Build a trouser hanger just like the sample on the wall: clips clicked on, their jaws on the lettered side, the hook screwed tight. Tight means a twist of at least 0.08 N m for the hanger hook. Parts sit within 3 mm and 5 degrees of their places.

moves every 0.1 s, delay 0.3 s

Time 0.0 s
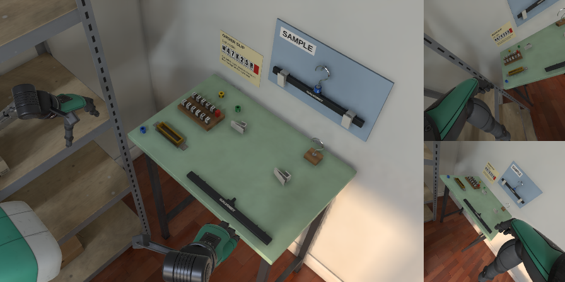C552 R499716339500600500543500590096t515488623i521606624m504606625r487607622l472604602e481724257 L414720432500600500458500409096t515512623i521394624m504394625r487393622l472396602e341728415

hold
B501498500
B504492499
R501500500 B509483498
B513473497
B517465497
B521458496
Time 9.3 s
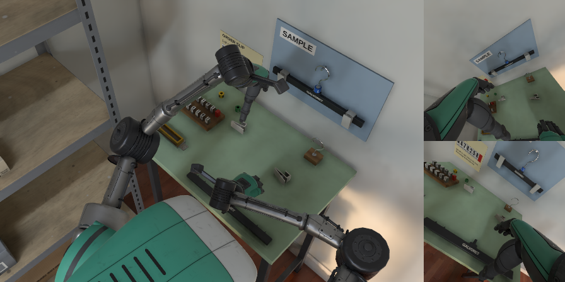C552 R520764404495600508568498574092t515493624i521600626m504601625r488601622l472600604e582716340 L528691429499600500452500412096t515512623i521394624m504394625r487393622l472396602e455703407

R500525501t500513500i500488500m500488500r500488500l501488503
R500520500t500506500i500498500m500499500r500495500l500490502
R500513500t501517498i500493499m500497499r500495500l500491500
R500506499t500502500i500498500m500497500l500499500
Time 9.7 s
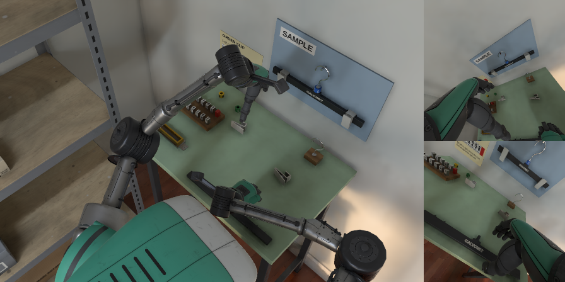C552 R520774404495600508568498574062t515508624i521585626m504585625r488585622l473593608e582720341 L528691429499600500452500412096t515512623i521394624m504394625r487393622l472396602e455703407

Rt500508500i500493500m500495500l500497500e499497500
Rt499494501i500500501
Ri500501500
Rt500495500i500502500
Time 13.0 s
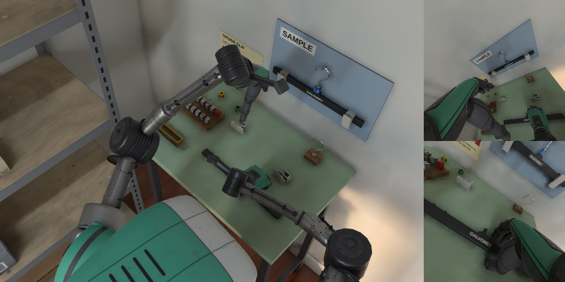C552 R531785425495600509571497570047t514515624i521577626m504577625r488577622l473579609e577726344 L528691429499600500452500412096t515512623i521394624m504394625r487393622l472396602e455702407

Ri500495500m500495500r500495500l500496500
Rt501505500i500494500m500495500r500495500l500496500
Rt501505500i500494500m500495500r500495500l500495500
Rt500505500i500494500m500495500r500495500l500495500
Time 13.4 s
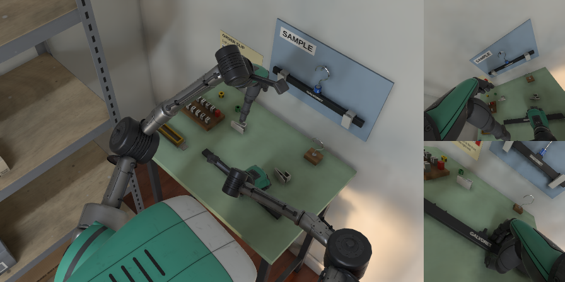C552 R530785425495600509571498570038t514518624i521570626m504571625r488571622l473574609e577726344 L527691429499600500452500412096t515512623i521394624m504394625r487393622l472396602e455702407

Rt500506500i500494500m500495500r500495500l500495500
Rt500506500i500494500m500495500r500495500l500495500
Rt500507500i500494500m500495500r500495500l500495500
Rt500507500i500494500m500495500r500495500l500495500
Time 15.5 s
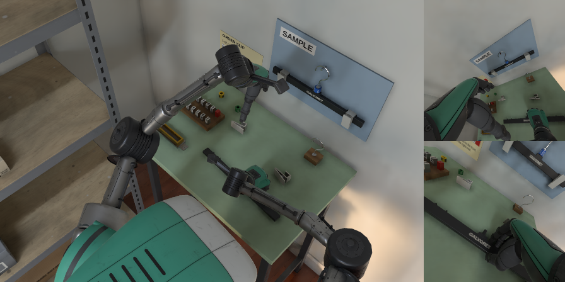C552 R531785425495600509571497570018t515524625i522558626m503557625r488556622l472553609e577726344 L528691429499600500452500412096t515512623i521394624m504394625r487393622l472396602e455702407

hold
Rt501522494i498487495m501497498r500497499
Rt500506499i499496499m500499500r500499500
Rt500499500i500501500m500501500r500501500l500501500
R500500500t500499500i501501500r500501500l500502500
Rt500499500i501502500m500502500r500502500l500503500
Rt500498500i500502500m500503500r500503500l500503500
Rt500495499i500508499m500508500r500508499l501506500
Rt500491499i499514499m500513500r500513499l500514500
Rt500487499i499517499m500515500r500517499l500518501
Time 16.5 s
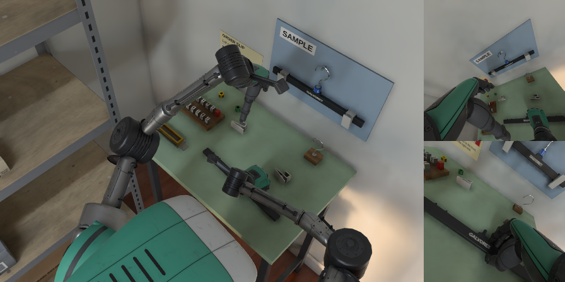C552 R531785425495600509571497570023t515522625i523560626m504559625r487558623l472555609e577726344 L528691429499600500452500412096t515512623i521394624m504394625r487393622l472396602e455702407

Rt500492500i499512500m500512500r500514500
Rt500498500l500512499
Rt500504500i499501500
hold
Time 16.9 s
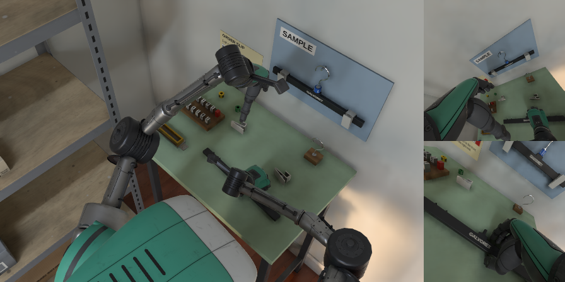C552 R531785425495600509571497570043t515514624i522573625m504572625r487570622l472569610e577726344 L528691429499600500452500412096t515512623i521394624m504394625r487393622l472396602e455702407

hold
R499498499t500502500
R498491497
R498484495
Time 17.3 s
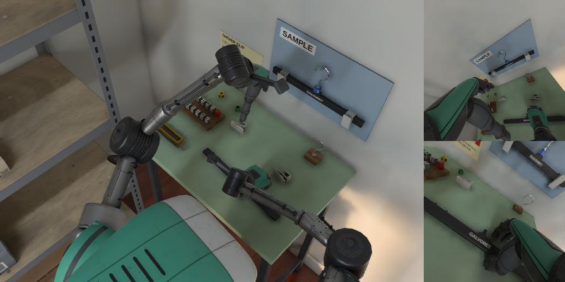C552 R531785425495600509571497570050t515514624i521578625m503578625r487579622l472580609e577726344 L528691429499600500452500412096t515512623i521394624m504394625r487393622l472396602e455702407

R498484495
R499488496
R499494498
hold
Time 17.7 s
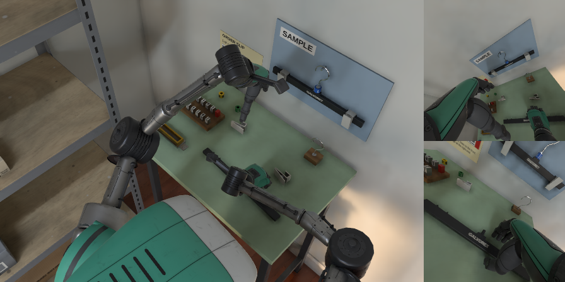C552 R530781424495600509571497570048t515515624i521578625m503578625r487579622l472581609e578725344 L528691429499600500452500412096t515512623i521394624m504394625r487393622l472396602e455702407

R500499500
hold
hold
R500501500
R501504501500501500500
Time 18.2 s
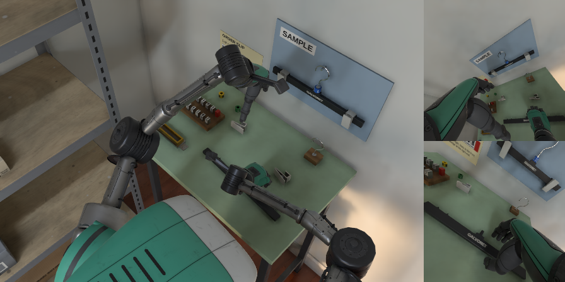C552 R530779423495600509571497570048t515515624i521578625m503578625r487579622l472581609e578724344 L528691429499600500452500412096t515512623i521394624m504394625r487393622l472396602e455702407

R501508503500502500500
R501512504500502500500
R500515503500502500500
R500513502
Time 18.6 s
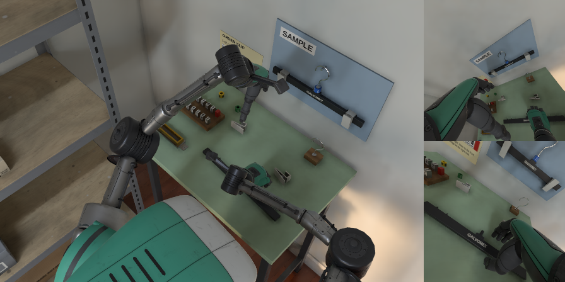C552 R530780423495600509572497570048t515515624i521578625m503578625r487579622l472581609e578724344 L528691429499600500452500412096t515512623i521394624m504394625r487393622l472396602e455702407

R500508500500501500500
R500503500
hold
Rm501500500
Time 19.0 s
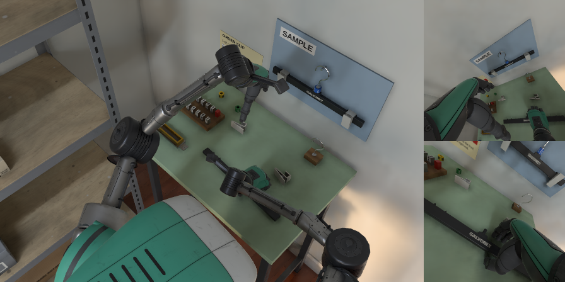C552 R530785424496600509573497568048t515515624i521578625m503578625r487579622l472581609e577727345 L528691429499600500452500412096t515512623i521394624m504394625r487393622l472396602e455702407

Rt500502500i500497500m501498500r500497500l500496500
Rt500505500i500495500m500495500r500495500l500493500
Ri500495500r500495500
Ri500495500m500496500r500495500l500494500
Rt500504500i500495500m500496500r500495500l501494500
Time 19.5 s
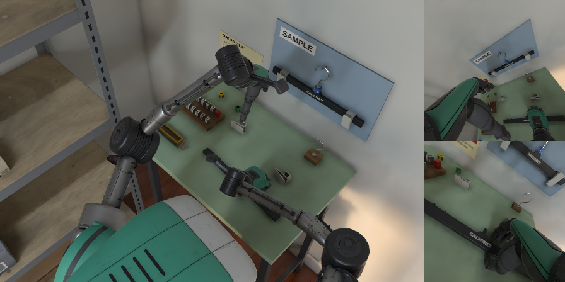C552 R530785424496600508574498568047t515516624i521577625m504578625r487577622l472578609e576727345 L528691429499600500452500412096t515512623i521394624m504394625r487393622l472396602e455702407

Rt500504500i500495500m500496500r500495500l501495500
Rt500505500i500495500m500496500r500495500l500495500
Ri500495500m500496500r500495500l500495500
Rt500505500i500495500m500496500r500495500
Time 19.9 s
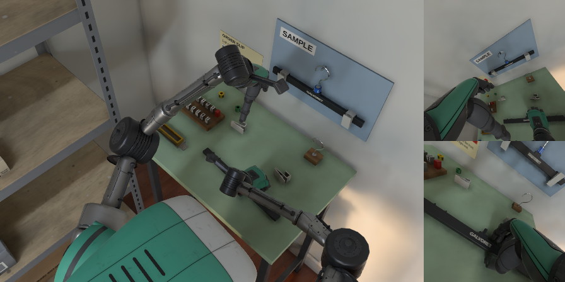C552 R530785424495600508574498568038t515518624i521570625m504572625r487571622l472570609e576727345 L527691429499600500452500412096t515512623i521394624m504394625r487393622l472396602e455702407

Rt500505500i500495500m500496500r500495500l500495500
Rt500506500i500495500m500496500r500495500l500496500
Rt500506500i500494500m500496500r500495500l500496500
Rt500507500i500494500m500496501r500495500l500496500
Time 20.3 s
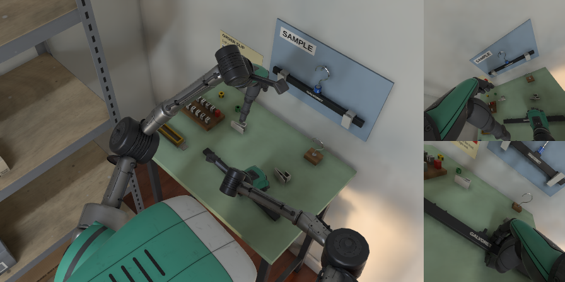C552 R530785424495600508574498568031t515520624i521564626m504567625r487565622l473565609e576727345 L527691429499600500452500412096t515512623i521394624m504394625r487393622l472396602e455702407

Rt500507500i500494500m500496501r500494500l500496500
Rt500503499i500500499m500495500r500494500l500496500
Rt500502499m500494500r500497500l500495500
Rm500494500r500500499l500495500
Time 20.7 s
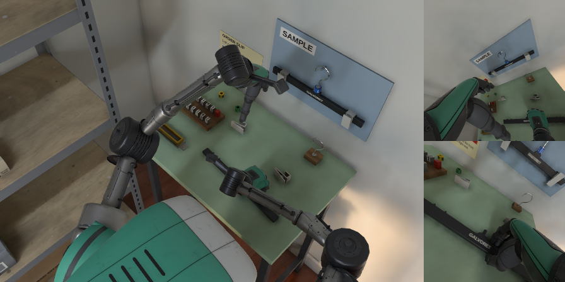C552 R530785424495600508574498568023t515523625i521559626m504562625r487558622l472559609e576727345 L527691429499600500452500412096t515512623i521394624m504394625r487393622l472396602e455702407

Rm500495500
Rt500510498i500497499m500500499r500498499l501501500
Rt501520496i500492498m500498498
Rt502529492i500488496m500495497r501497499
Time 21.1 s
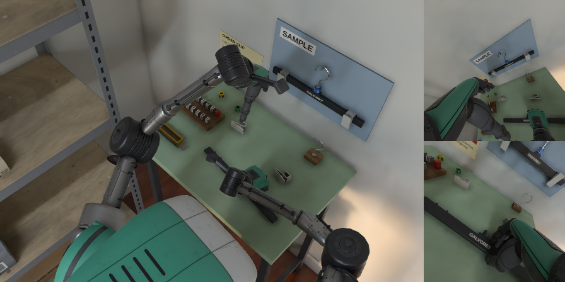C552 R530785425496600509574497568022t515522625i521560625m504557626r487556622l472554609e576727345 L528691429499600500452500412096t515512623i521394624m504394625r487393622l472396602e455702407

Rt502529491i499487495m501493497r501496499
Ri499486495m501491497l500499500 Li499500500m500507500r500502500
Li497500500m500533494r500520501l501508504
Li495500500m501556473r501552487l503537506
Ri499486495r501495498 Li495500500m502551457r502563457l507561486
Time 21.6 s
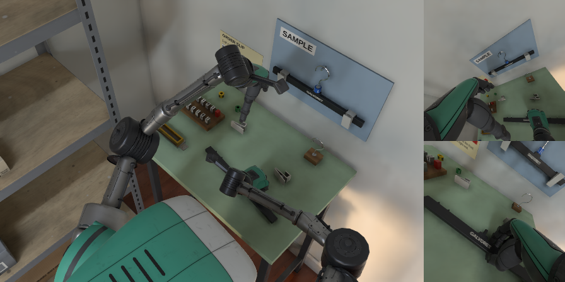C552 R530785424496600509574497568019t516525624i521559625m504558625r487556622l473555609e576727345 L527691429499600500452500412096t515512623i521394624m504394625r487393622l472396602e455702407

Lm502528460r502543447l506555457
Lm501508478r502515460l504527453
Lm501503491r501501486l501504471
Lm500501494r500500498l500499493
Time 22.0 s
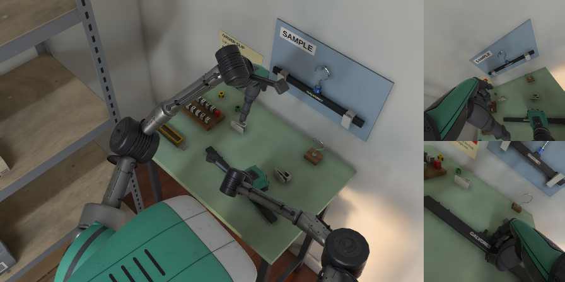C552 R530785424496600509574497568018t516525625i521559625m504557625r488555622l473554609e576727345 L527691429499600500452500412075t515512623i516395624m505448601r488445608l474434608e455702407

Lm500500496r500500497l501499497
Ll500500498
Lr500500498
Lr500500499
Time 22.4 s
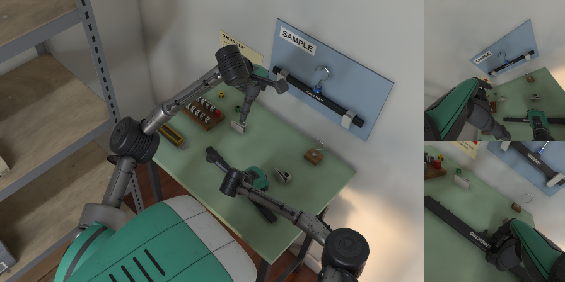C552 R530785424496600509574497568018t516525625i520558625m504557625r488555622l473554609e576727345 L527691429499600500452500412071t515512623i515395624m506457577r490460569l479461561e455702407

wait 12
Rt500528491m500492497
hold
hold
hold
hold
hold
hold
hold
R501496499e501494499 L501504504t500498501i500508502
R502488498500500500500 L504508510500500501500t500493502i500513502e496500501
R504474497503499498500 L509514521501500503500t500488501i500516501e496495500
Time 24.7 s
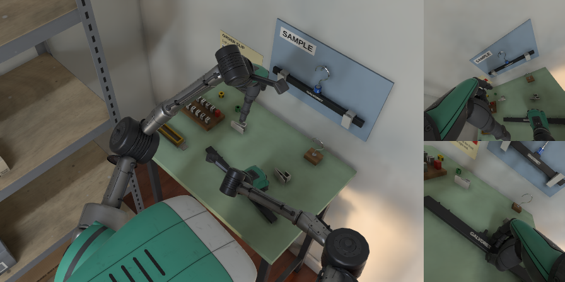C552 R530785425496600509573497568018t515525625i520559625m504557625r488555622l473554609e576727345 L527691429499600500452500412072t515512623i515395624m506456574r490460566l479461559e455702407

R505464494505499495500 L514517530503500504500t500487501i500512500e500492498
R507453492510498491500e502483496 L520518538504501506500t500490500i500510500e510492494
R508451488514496488500e511475488 L522521542505501508500i500511500
R510453485517495486500e514473485 L517525543506501508500t500497498i500505500
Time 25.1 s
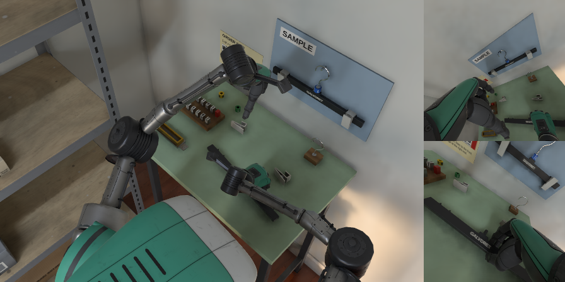C552 R531778424498599511573494568018t516525625i520559625m504557626r488555622l473554609e578725344 L530696435496600501452499412056t515504625i515410626m506456574r490460566l479461559e455702407

R514453485519495483500e514472482 L507525540507501508500t500492500i500505500
R515457482520495482500e515478480 L491529535507501509500t500489500
R516457481520494482500e516479476 L477532529506501509500t500498500i500504500
R518459480520494482500e517482473 L467536526506501508500t500487499i501516498m500500498r500499498l500499499
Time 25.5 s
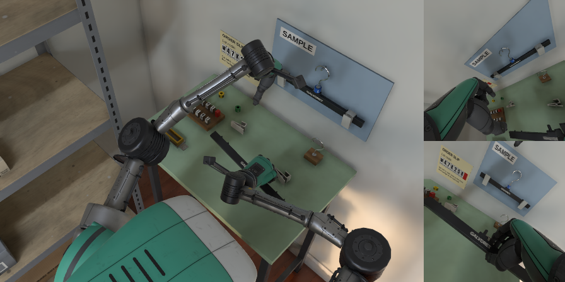C552 R536758419514594532566467568018t515525625i520559625m504557626r488555622l473554609e582714339 L537705452485599508451499413042t515495624i515420625m506456574r490460566l479461559e462700404

R519456480521495482500e516481471 L462533524506501508500t500499500i500501500m500501500r500499500l501500500
R518462479520495482500e515486471 L460539523505501509500t500497500i500497500m500500501
R519461480520495482500e515488468 L461536523505501509500t500501500m500500501r500500501l500500501
R520460481520495482500e515490465 L463536522506501509500
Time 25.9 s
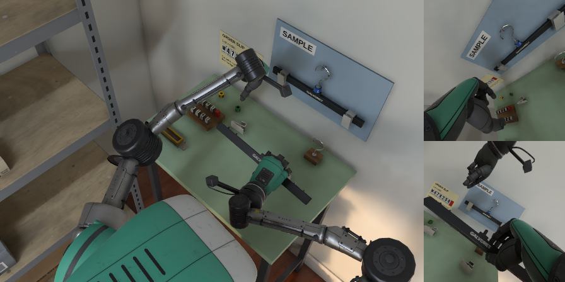C552 R544740413532574559547433558018t515525625i520559625m504557626r488555622l473554609e589705330 L526718465474595516450501414026t515484624i516430625m506456573r490460565l478461559e457705407

R521461480520495482500e515494462 L467537520506501509500
R521461481521494482500e515498459 L480538518505501509500
R521462482521494483500e514501458 L496538516505501509500e503517501
R519466484518495484500e511505462 L516541512505501509500e522517499
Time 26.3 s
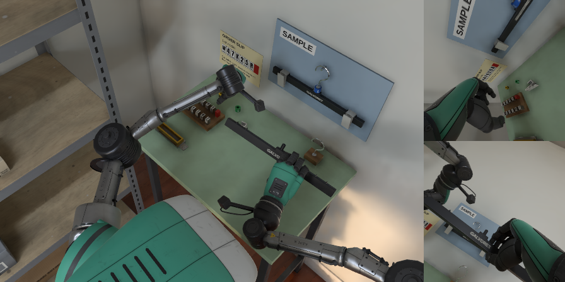C552 R552722405542544579523410537018t515525625i520559625m504557626r488555622l473554609e595700316 L510733475462589524448501414029t515484624i515423625m506457574r490460566l479461560e442715412

R517471487516496486500e510512466 L531543509505501509500e537515497
R513477491512497490500e508513474 L541540507506501509500
R509487494508498494500e505513485 L543541505505501508500
R504492498e503507492 L538538504504501506500
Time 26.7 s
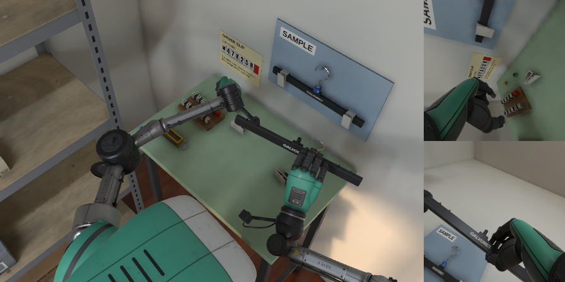C552 R560706399542510590498401512018t515525625i520559625m504557626r488555622l473554609e601700299 L510750481451582530447500415029t515484624i515423625m506457574r490460566l478461560e442722413

Rt499527491i500485494r500496498 L530535504504500504500
L520534502
L512525501
L505518500
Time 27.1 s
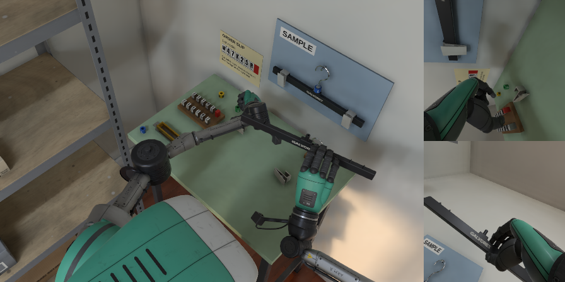C552 R563700397540498591490400502018t515525625i520559625m504557626r488555622l473554609e603704292 L526766484443574535446499416029t515484624i515423625m506457574r490460566l478461560e462727408

L501510500
L500505500
hold
hold
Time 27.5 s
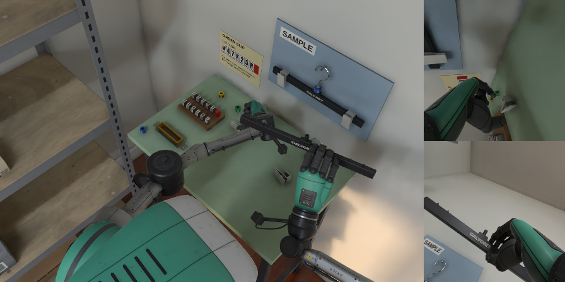C552 R563700397540498591491400502018t515525624i521558625m504557626r487556622l473554609e603705292 L530776484442573536447500415029t515484624i515423625m506457574r490460566l478461560e472732403

R500499499
hold
hold
hold
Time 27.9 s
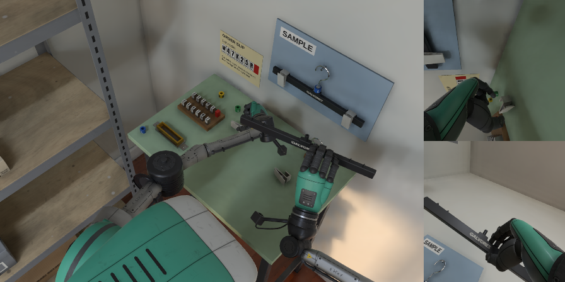C552 R563700397540498591491400502018t515525624i521558625m504557626r487556622l473554609e603705292 L530777484442573537447500415029t515484624i515423625m506457574r490460566l478461560e472733403

L501503500e503499497
L501508501500501500500e505501495
L502514501e506504495
L501517502
L501515501
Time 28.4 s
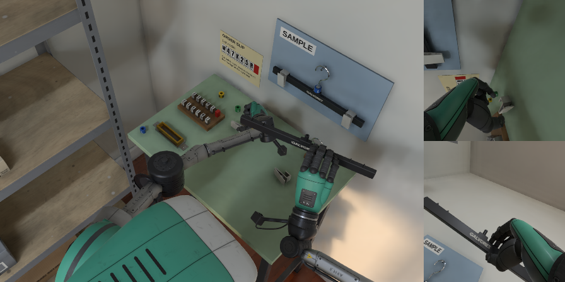C552 R563700397540498591491400502018t515525624i521558625m504557626r487556622l473554609e603705291 L530778484442573536447500416029t515484624i515423625m506457574r490460566l478461560e472733403

L501507501501500500500
L500503500
hold
hold
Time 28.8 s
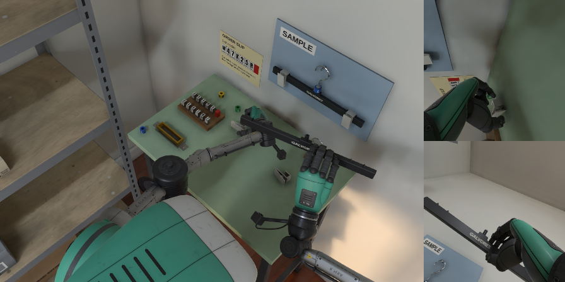C552 R563700397540498591491400502018t515525624i521558625m504557626r487556622l473554609e603704292 L531784485442573537446500416029t515484624i515423625m506457574r490460566l478461560e475735401

R500500500t501527492m501492496 Lt500496500i500503500
Lt500494500i500505500
Lt500494500
Lt500495500i500505500
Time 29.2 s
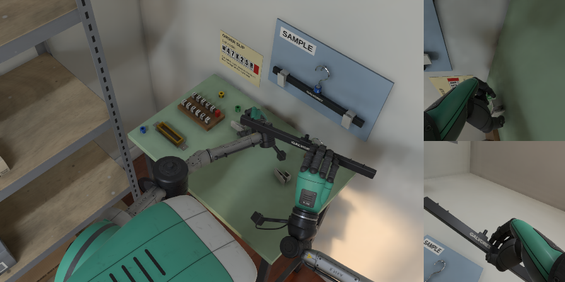C552 R563700397540498591491400502018t515525624i521558625m504557626r487556622l473554609e603704292 L531784485442573537446500416029t515484624i515423625m506457574r490460566l478461560e475736401

Lt500496500i500505500
Lt500496500
Lt500496500i500505500
Lt500499500i500505500
